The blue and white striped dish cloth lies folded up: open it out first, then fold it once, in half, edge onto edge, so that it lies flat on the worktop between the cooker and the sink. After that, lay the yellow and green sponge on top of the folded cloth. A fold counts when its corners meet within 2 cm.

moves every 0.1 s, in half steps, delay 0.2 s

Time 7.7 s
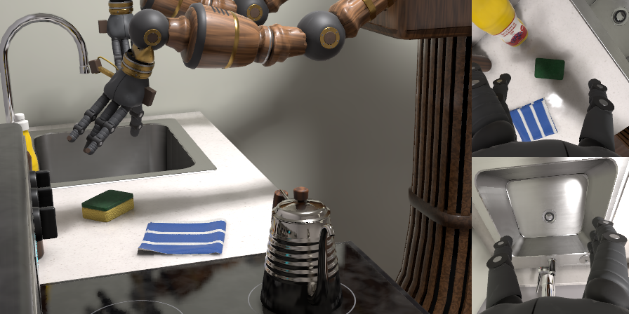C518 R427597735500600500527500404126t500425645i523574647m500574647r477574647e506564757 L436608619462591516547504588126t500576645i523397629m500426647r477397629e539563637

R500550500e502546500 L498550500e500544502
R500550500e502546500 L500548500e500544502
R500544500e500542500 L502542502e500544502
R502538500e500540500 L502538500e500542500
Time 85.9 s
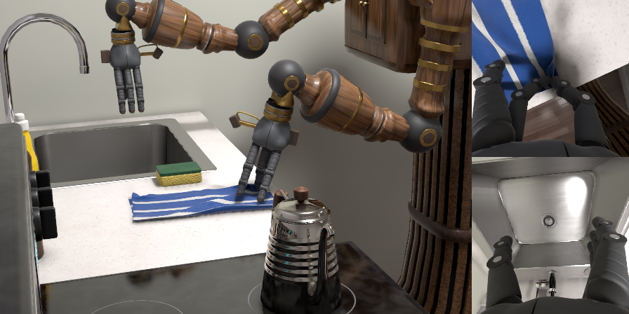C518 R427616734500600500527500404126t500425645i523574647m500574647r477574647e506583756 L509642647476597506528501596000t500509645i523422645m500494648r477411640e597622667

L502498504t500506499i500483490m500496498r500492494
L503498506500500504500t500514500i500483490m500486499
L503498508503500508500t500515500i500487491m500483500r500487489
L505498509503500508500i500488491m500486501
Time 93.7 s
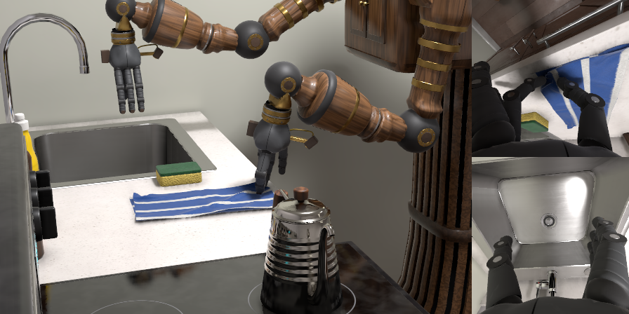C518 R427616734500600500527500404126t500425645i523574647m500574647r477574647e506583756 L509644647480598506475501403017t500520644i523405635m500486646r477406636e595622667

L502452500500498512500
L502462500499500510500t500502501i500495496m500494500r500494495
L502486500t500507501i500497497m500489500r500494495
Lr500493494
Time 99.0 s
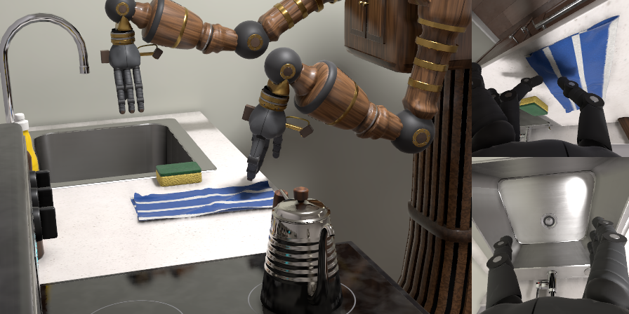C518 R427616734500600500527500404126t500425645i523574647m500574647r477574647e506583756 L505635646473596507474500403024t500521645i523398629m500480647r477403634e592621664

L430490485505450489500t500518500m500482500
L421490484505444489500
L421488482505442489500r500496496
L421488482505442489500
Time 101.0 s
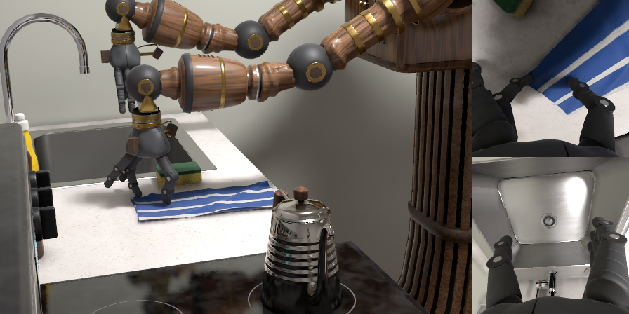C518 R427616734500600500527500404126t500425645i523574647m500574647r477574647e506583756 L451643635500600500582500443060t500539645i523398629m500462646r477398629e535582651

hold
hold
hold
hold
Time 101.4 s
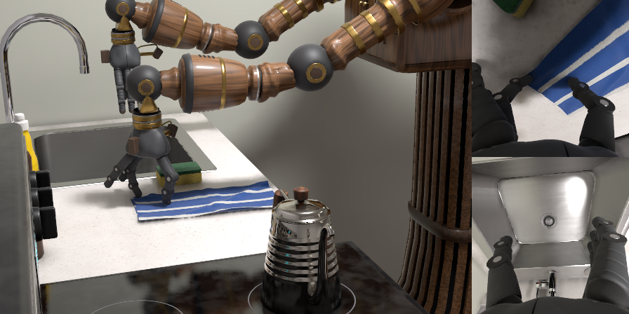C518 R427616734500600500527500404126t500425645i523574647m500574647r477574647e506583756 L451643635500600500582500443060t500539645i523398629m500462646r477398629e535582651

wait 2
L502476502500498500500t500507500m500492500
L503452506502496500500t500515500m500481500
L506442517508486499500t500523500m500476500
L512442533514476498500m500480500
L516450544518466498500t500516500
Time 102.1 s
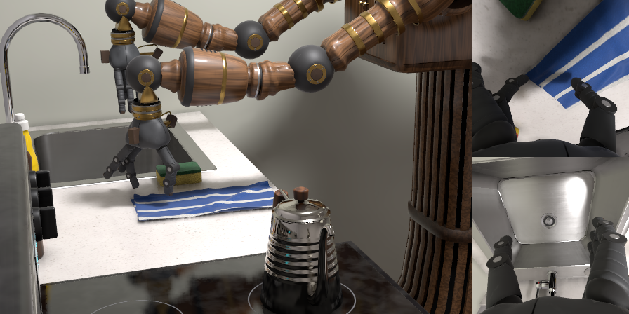C518 R427616734500600500527500404126t500425645i523574647m500574647r477574647e506583756 L451637636500600502584501446079t500547645i523398629m500451647r477398629e536583652

L518460550520460498500m500496500
L521476556524458499500
L524492562526454499500t500502500
L524500562526452497500
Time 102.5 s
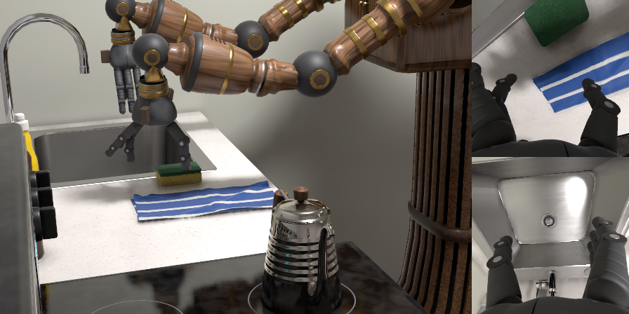C518 R427616734500600500527500404126t500425645i523574647m500574647r477574647e506583756 L455626646498599515595506470112t500565645i523398629m500436647r477398629e538586654

L524502562526454497500
L521506556524458499500
L518510550522462499500t500499500
L517512540518468498500
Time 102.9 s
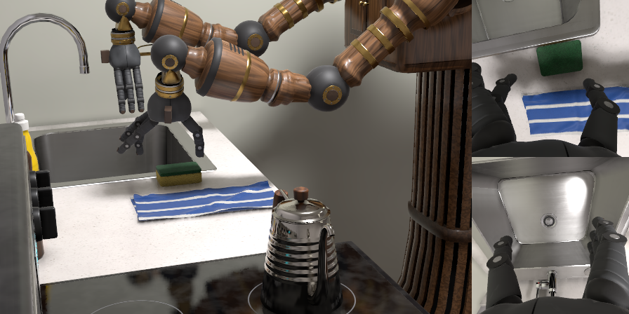C518 R427616734500600500527500404126t500425645i523574647m500574647r477574647e506583756 L460627660491594532600507507113t500566645i523398629m500436647r477398629e545595658

L512510531514476498500
L506506517
L503502506502498500500
hold
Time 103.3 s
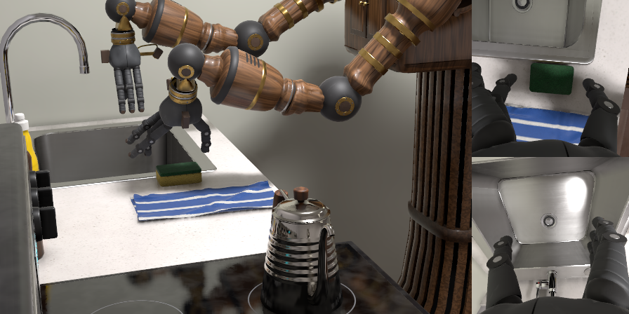C518 R427616734500600500527500404126t500425645i523574647m500574647r477574647e506583756 L463629669484590541596504529112t500566645i523398629m500436647r477398629e552602662

hold
L500518498502500502500
L500538498506498503500
L502544498
L502540498502500502500
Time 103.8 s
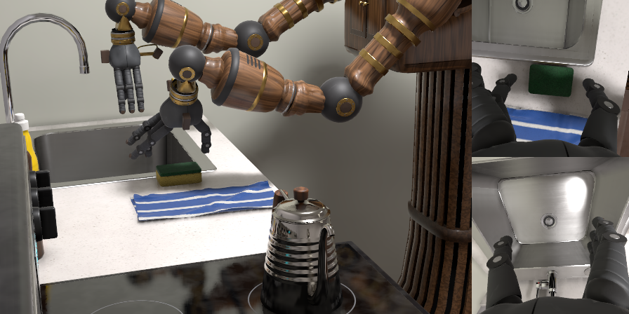C518 R427616734500600500527500404126t500425645i523574647m500574647r477574647e506583756 L463631669483589541596504529112t500565645i523398629m500436647r477398629e553602663

L500534500
L500526502
L502512502
hold
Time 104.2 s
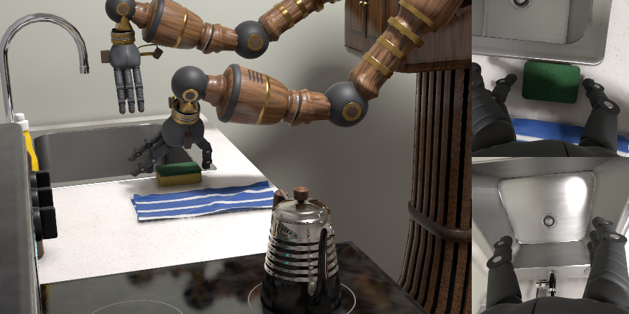C518 R427616734500600500527500404126t500425645i523574647m500574647r477574647e506583756 L463640669482588544595505530112t500565645i523398629m500436647r477398629e555605661

hold
hold
L500500500t500496500m500503500
Lt500489500m500511500
hold
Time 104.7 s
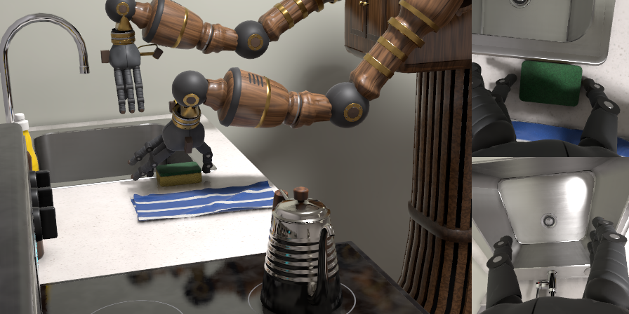C518 R427616734500600500527500404126t500425645i523574647m500574647r477574647e506583756 L463641669482588544595505530112t500565645i523398629m500436647r477398629e556605661

Lt500491500m500511500
Lt500494500m500504500
Lt500495500m500504500
Lt500494500m500504500
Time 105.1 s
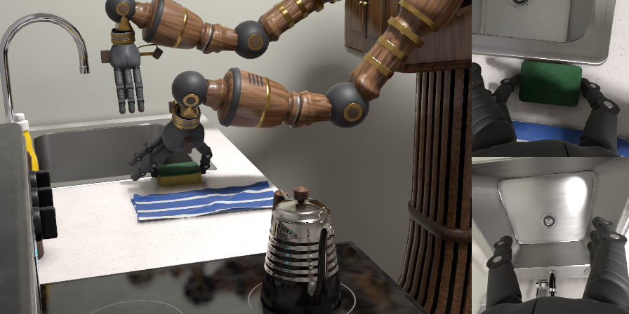C518 R427616734500600500527500404126t500425645i523574647m500574647r477574647e506583756 L463641669482588544595505530091t500556645i523398629m500447647r477398629e556605661

Lt500499500
Lt500498500m500505500
Lt500497500
hold
Lt500496500m500504500
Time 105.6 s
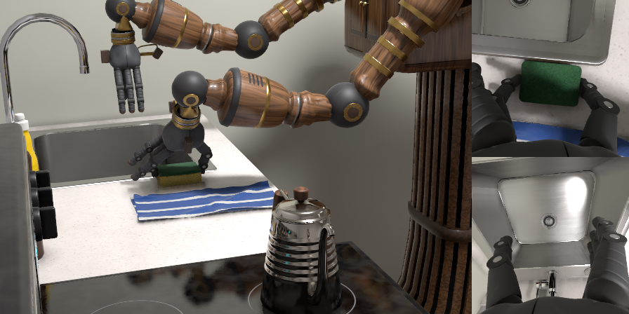C518 R427616734500600500527500404126t500425645i523574647m500574647r477574647e506583756 L463641669482588544595505530087t500553645i523398629m500449647r477398629e556605661

Lt500500499m500502500
Lt500496500i500501501m500508500r500502501
Lt500492500i500503503m500513500r500506505
Lt500490501i500506505m500516500r500506505
Lt500490500i500506505m500515499r500506505
Lt500490500i500506505m500513499r500506505
Li500506505m500510499r500507505
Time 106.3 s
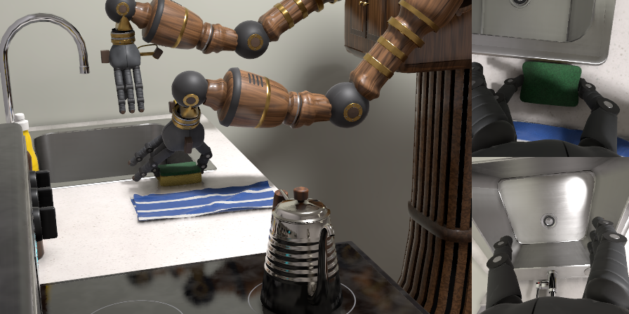C518 R427616734500600500527500404126t500425645i523574647m500574647r477574647e506583756 L463641669482588544595505530078t500550645i523400631m500455647r477402633e556605661

Lt500494500i500507505m500507500r500507504
Li500507504m500505500r500505503
L500494500t500496500i500505503m500503500r500503502
L502466500t500497500i500501500m500503500r500499499
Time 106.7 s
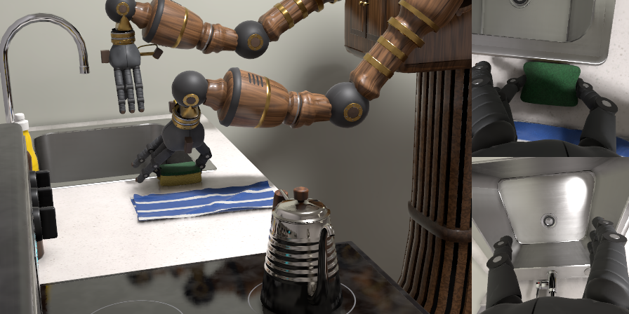C518 R427616734500600500527500404126t500425645i523574647m500574647r477574647e506583756 L463641669482588544595505530070t500546645i523407637m500458646r477410639e556605661

L505440493500502500500i500496498m500503500r500496497
L518444464i500494496m500503500r500494496
L530464434500504500500t500498500i500493496r500493496
L540484414i500495496r500494496
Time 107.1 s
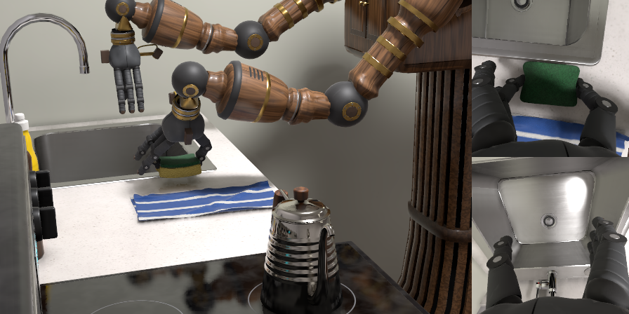C518 R427616734500600500527500404126t500425645i523574647m500574647r477574647e506583756 L463635668482588544596505529074t500547645i523411639m500456647r477411639e555604661

L541494408500504500500i500496497m500504500r500496497
L541498410i500496497r500496497
L540500414500504498500
L537506423i500494495
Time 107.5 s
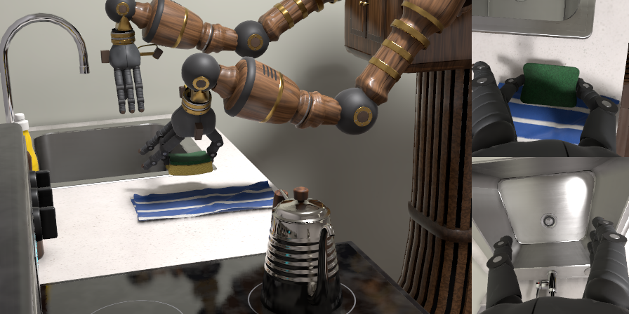C518 R427616734500600500527500404126t500425645i523574647m500574647r477574647e506583756 L471630651483588544596505527076t500548645i523405636m500455647r477404635e559606648

L532514434500502500500r500496497
L521532459500502500500
L508544483m500504500
L501542496
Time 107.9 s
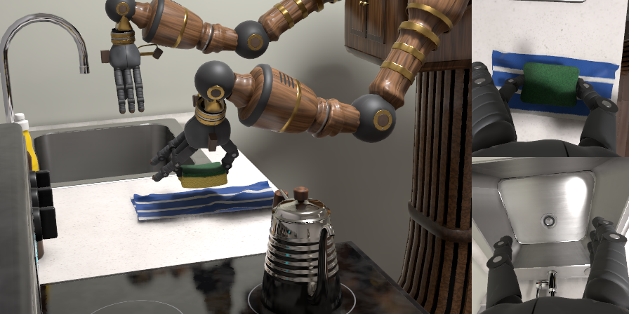C518 R427616734500600500527500404126t500425645i523574647m500574647r477574647e506583756 L479631634484588544597505525076t500548645i523401633m500454647r477401633e566606633

L500532500
L500516502
Li500498498
hold
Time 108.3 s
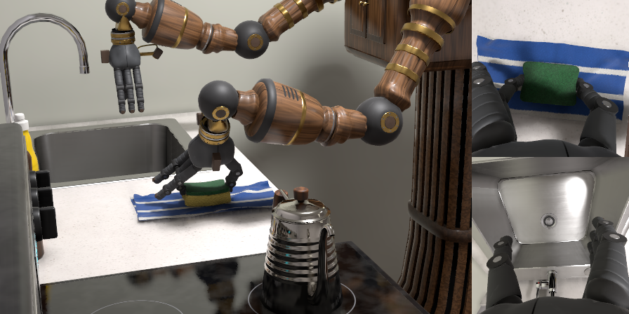C518 R427616734500600500527500404126t500425645i523574647m500574647r477574647e506583756 L480640632485588544597504524077t500548645i523401632m500454647r477399631e568607633

hold
Lt500498500i500497497
L500500502t500502500i500496496m500500501
Lt500510500m500491500r500499499
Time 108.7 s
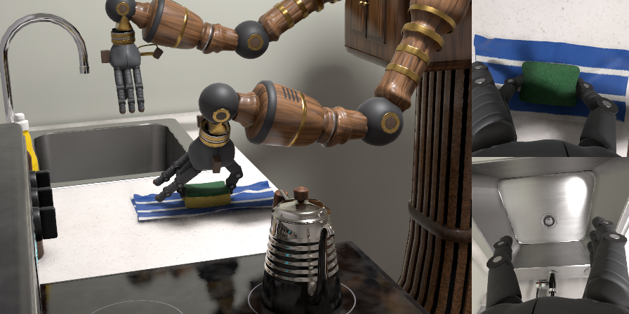C518 R427616734500600500527500404126t500425645i523574647m500574647r477574647e506583756 L480640632485588544597505524077t500548645i523401633m500453647r477399631e568607633

L500500500t500516500i500497498m500485500r500498498
Lt500515499m500486499
Lt500510499i500496496
Lm500496499
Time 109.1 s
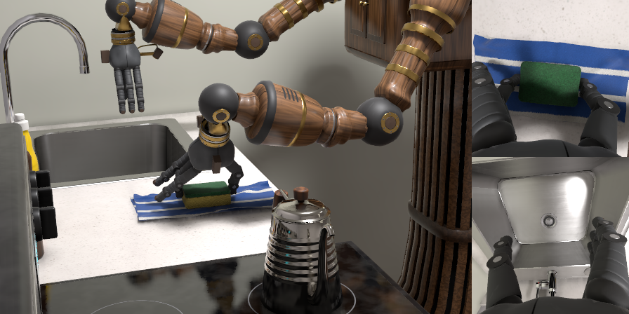C518 R427616734500600500527500404126t500425645i523574647m500574647r477574647e506583756 L480641632485588544597505524098t500558646i523401632m500443647r477398630e568607633

L500496500t500501500i500498498m500499500
L502482500502500502500
L502464500
L504442498500500504500m500501500
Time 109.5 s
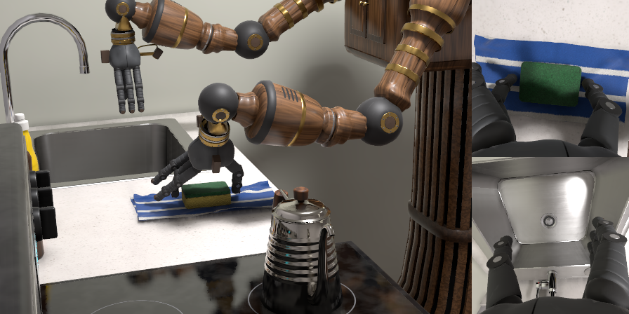C518 R427616734500600500527500404126t500425645i523574647m500574647r477574647e506583756 L480640632485588545597505524110t500564645i523398629m500436646r477397629e568607633

L507426493499500504500
L520424481491498507500
L534430468483496508500
L549444456477496509500
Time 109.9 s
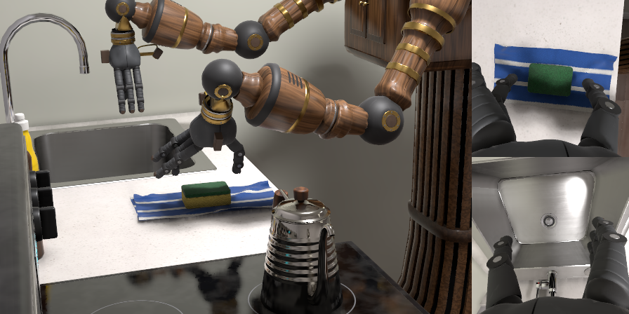C518 R427616734500600500527500404126t500425645i523574647m500574647r477574647e506583756 L481627630482588544597508524110t500564645i523397629m500437647r477397629e568606630

L554454449473496509500
L554462449471494510500
L552464449473494507500
L549468454475496507500
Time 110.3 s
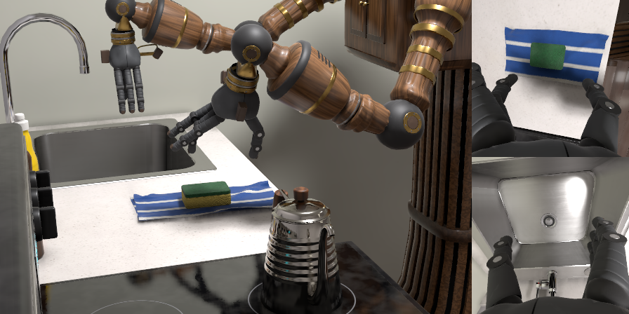C518 R427616734500600500527500404126t500425645i523574647m500574647r477574647e506583756 L491615620473593525595520525110t500564645i523397629m500437647r477397629e576606622

L541470461479496507500
L534476468482496504500
L527482472484498504500
L516490484
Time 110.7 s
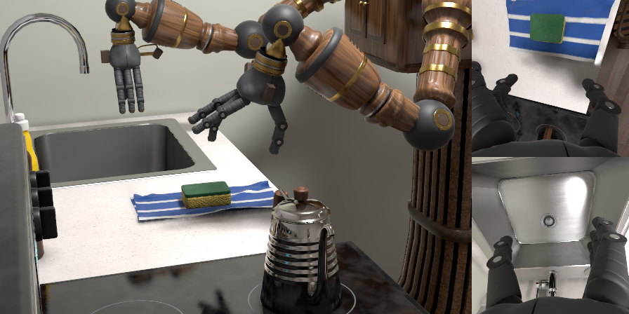C518 R427616734500600500527500404126t500425645i523574647m500574647r477574647e506583756 L501608610467594507592530524110t500564645i523397629m500437647r477397629e588604612

hold
hold
hold
hold
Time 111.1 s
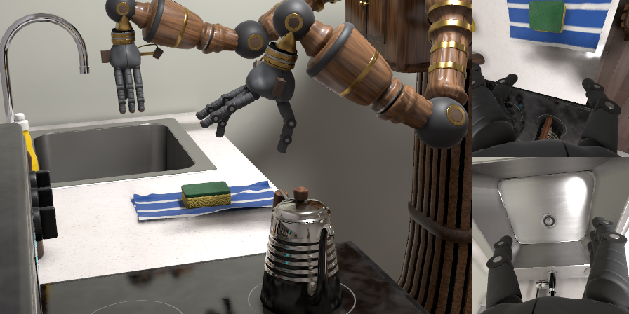C518 R427616734500600500527500404126t500425645i523574647m500574647r477574647e506583756 L504606607466594502592533523110t500564645i523397629m500437647r477397629e593602607

hold
hold
hold
hold
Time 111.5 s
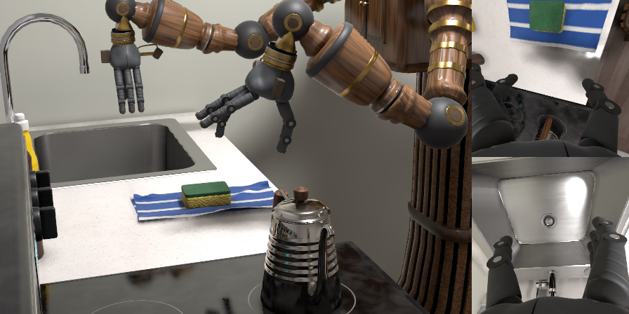C518 R427616734500600500527500404126t500425645i523574647m500574647r477574647e506583756 L504606607466594502592533523110t500564645i523397629m500437647r477397629e593602607

hold
hold
hold
hold
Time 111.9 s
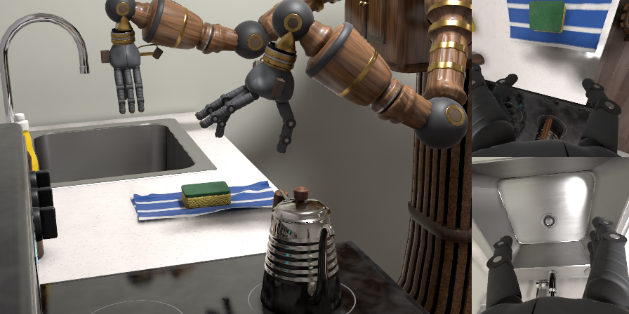C518 R427616734500600500527500404126t500425645i523574647m500574647r477574647e506583756 L504606607466594502592533523110t500564645i523397629m500437647r477397629e593602607

done
